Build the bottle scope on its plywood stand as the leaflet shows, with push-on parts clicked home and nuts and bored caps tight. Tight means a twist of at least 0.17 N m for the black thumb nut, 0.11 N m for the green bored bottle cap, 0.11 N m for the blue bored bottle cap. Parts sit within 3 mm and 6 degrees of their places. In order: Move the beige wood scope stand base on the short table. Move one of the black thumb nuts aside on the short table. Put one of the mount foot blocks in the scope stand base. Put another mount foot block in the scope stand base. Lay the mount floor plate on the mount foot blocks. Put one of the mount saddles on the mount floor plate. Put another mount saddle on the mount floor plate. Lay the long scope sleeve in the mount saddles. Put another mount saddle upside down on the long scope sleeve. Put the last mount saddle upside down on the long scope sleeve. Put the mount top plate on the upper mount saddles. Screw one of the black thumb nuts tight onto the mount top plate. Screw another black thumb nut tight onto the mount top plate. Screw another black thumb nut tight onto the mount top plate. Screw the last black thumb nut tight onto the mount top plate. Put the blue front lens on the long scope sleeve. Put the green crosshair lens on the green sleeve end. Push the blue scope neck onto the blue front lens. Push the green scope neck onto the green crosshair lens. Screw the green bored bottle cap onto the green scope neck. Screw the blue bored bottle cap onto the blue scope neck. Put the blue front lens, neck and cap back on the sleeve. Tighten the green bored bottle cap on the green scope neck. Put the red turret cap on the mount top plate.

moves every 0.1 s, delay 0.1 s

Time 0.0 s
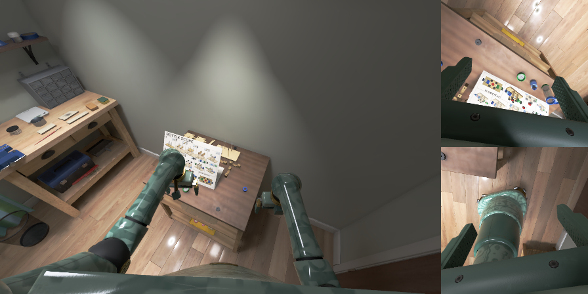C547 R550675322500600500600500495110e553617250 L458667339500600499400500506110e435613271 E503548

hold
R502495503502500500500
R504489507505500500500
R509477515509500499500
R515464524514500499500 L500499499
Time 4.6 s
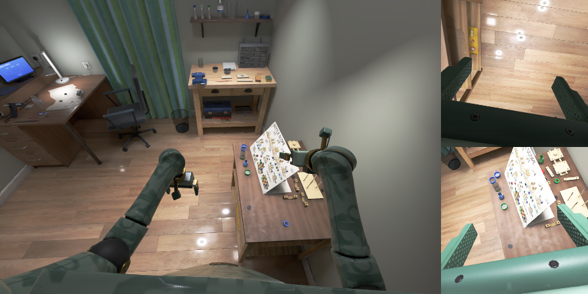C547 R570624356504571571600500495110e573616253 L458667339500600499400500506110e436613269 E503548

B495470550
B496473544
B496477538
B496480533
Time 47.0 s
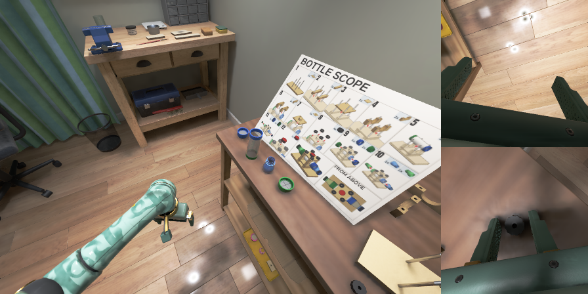C547 R648616267538592494482500402038e628559199 L457665308500600500400500506110e407609256 E503548

Le474476529
Le478475529
Le482475528
Le488481520
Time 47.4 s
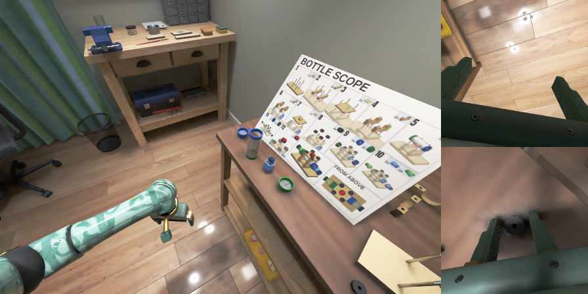C547 R648616267538592494482500402038e628559199 L457665308500600500400500506110e398599268 E503548

hold
hold
hold
L502492503501500499500
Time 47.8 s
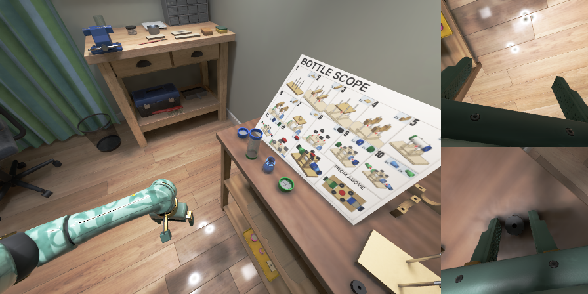C547 R648616267538592494482500402038e628559199 L457665308500600499400500506110e396597270 E503548

L504481507502500497500
L507466514503500495500
L509454521505500494500
L511446524506500493500
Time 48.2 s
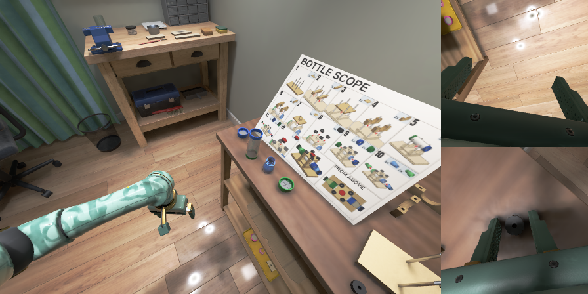C547 R648616267538592494482500402039e628559199 L459654312506600503400505506110e395594272 E503548

L512443525506500492500
L511441526506500492500
L510441525506500491500
L509440524507500490500
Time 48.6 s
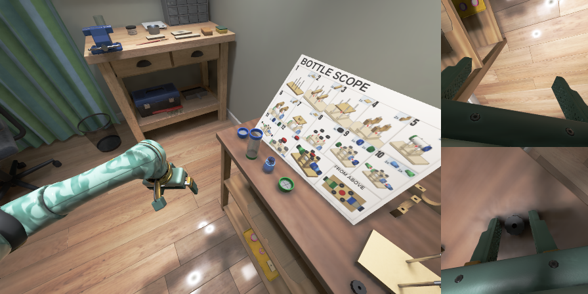C547 R648616267538592494482500402039e628559199 L464629324517598513402517507110e393586279 E503548

L507440523507500490500
L504439522508500490500
L501438520508500489500
L495438518508500489500e490481503
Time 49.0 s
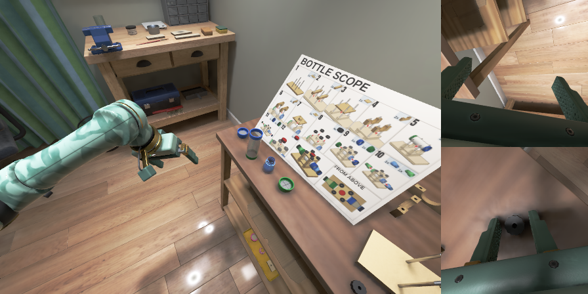C547 R648616267538592494482500402038e628559199 L466599335534591525406533510110e389574286 E503548

L490439515508500489500e488482500
L486438512509500489500e485481497
L482439510508500489500e485480495
L479438508507500490500e486479495
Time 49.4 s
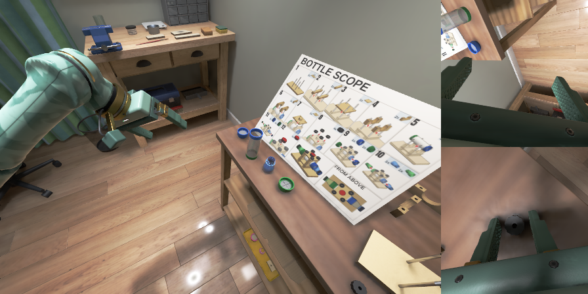C547 R648616267537592494482500402038e628559199 L460572340548580536413546514110e383565285 E503548

L478439507507500491500
L477441507507500492500
L476441506506500492500
L477444506506500492500
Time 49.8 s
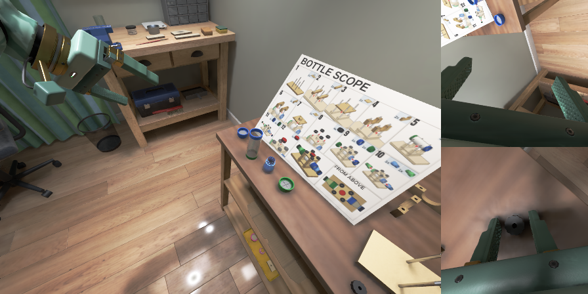C547 R648616267538592494482500402038e628559199 L450545344558569543419555520110e378555283 E503548

L479447505506500493500e498483502
L485461504504500495500
L491476503502500497500
L496489501
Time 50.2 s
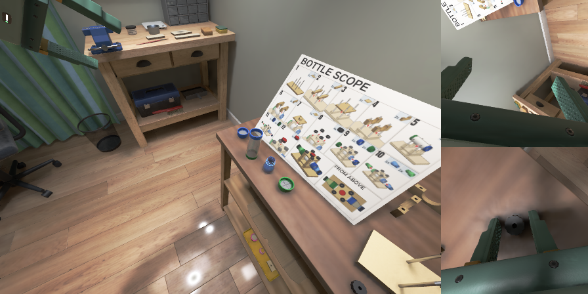C547 R648615267538592494482500402038e628559199 L443528346563562547424560523110e377548284 E503548

hold
hold
hold
R497492500
R494482502501499500500
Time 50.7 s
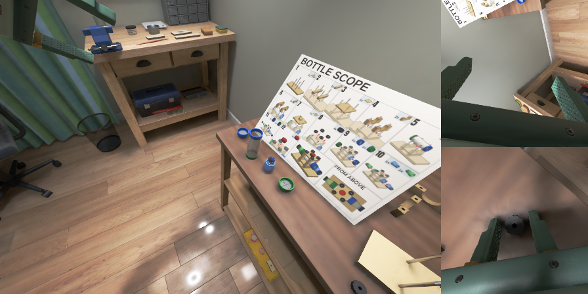C547 R648615267537593494482500402038e628559199 L443527346563561547424561523110e377548284 E503548

R493468510506495501500 L499499499
R494457519512490503500
R495451527517485503500
R496449534521482502500
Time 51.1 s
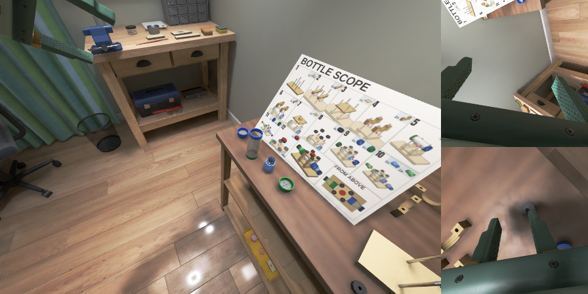C547 R645597275534593514496516401038e627561197 L443527346563561547424561523110e377548284 E503548

R497454538524480498500 L500500500
R497461540526480494500
R496466540526482493500
R496470537524484493500
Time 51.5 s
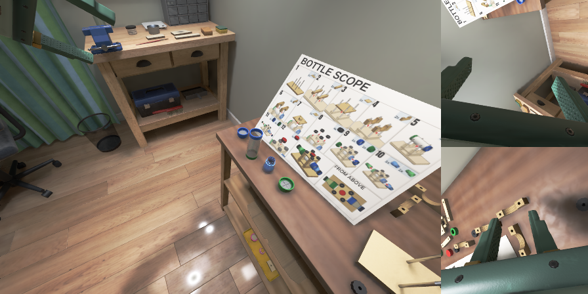C547 R644580292529578555525550417038e624571199 L443527346563561547424560523110e377548284 E503548

R497478527518488495500
R498486517512492497500
R499492508506496498500
hold
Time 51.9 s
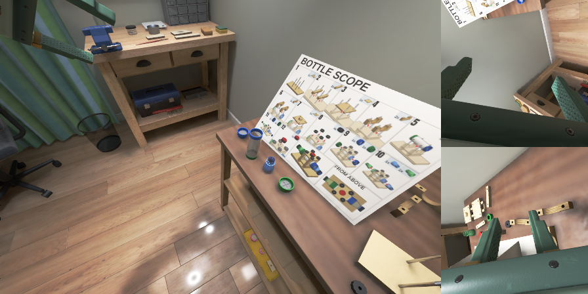C547 R643573301525565572537562431038e622577201 L443527346563561547424560523110e377548284 E503548

R500499500501500500500
hold
hold
B500502498
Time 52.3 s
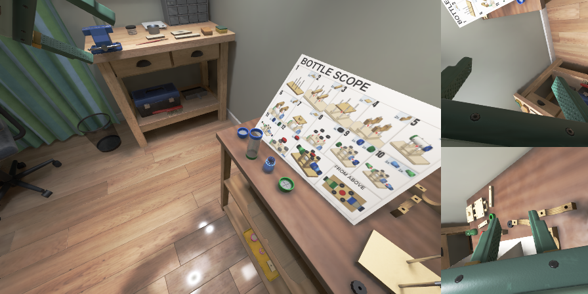C547 R643573301525565572538562432038e621577202 L443527346563561547424560523110e377548284 E503548

B500505493
B500509489
B501513485
B501517480
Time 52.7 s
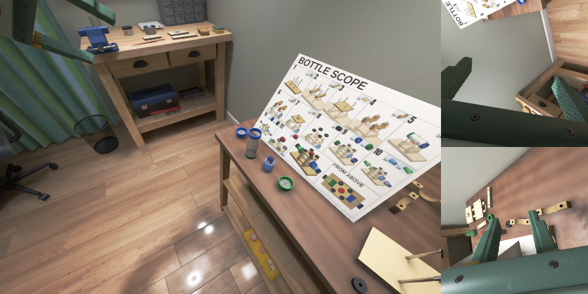C547 R643573301524565572537563432038e622577202 L443527346563561547424560523110e377548283 E503548

B501521475
B501525471
B501528467
B501532463
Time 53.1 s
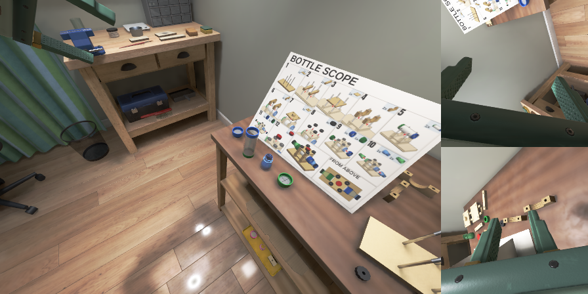C547 R643573301525564572538563432038e621577202 L443527346563561547424560523110e377548284 E503548

B502535459
B502538455
B502542451
B503545448
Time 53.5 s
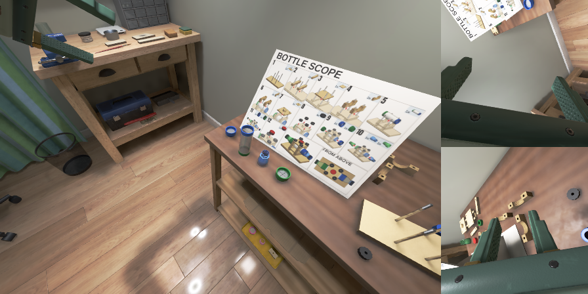C547 R643573301524565572537563432038e621577202 L443527346563561547424560523110e377548284 E503548

B503548444
B504550440
B504553437
B504555435
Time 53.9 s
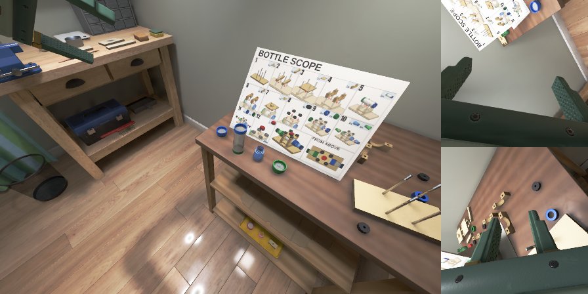C547 R643573301524564572537563432038e621577202 L443527346563561547424560523110e377548284 E503548

B504558432
B505560430
B505562427
B505563426
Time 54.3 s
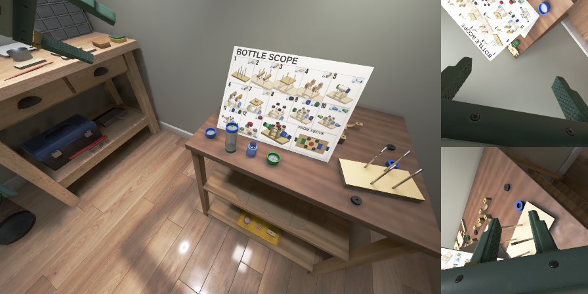C547 R643573301525564572538563432038e625577205 L443527346563561547424560523110e378548281 E503548

B505565424
B506567421
B506567421
B506568419
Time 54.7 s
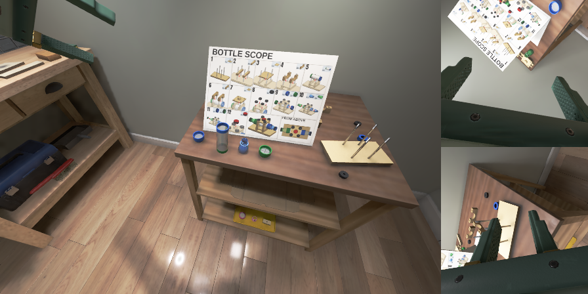C547 R643573301524564572538563432038e625577206 L443527346563561547424560523110e378548280 E503548

B506568420
B506569419
B506569418
B506570417
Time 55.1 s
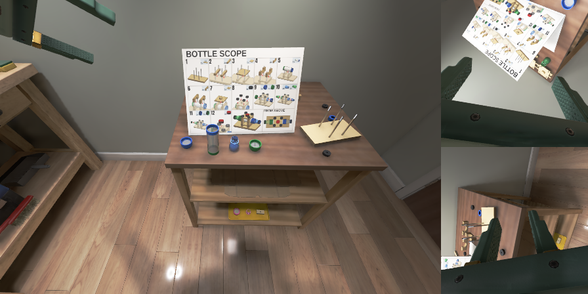C547 R643573301524564572538563432038e621577202 L443527346563561547424560523110e377548284 E503548

B506569419
B506570419
B506569419
B506567421
